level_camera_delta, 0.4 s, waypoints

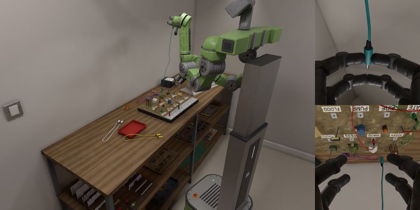R 159 668 1655, -47 82 34, -59 0 -81, 60, tips 18 -38 147, 18 38 146, -18 38 147, -18 -38 146. L 125 222 1737, -20 17 96, -93 -34 -13, 6, tips 18 12 130, 18 -11 130, -18 -5 131, -18 6 131. Base. Camera 921, 0 47 89, 100 0 0

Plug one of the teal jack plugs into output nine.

R499500499500500500499t500501500m500500500r500500500 L499500499500500500494t500497498i500506496m500509495r500492496 B508487521
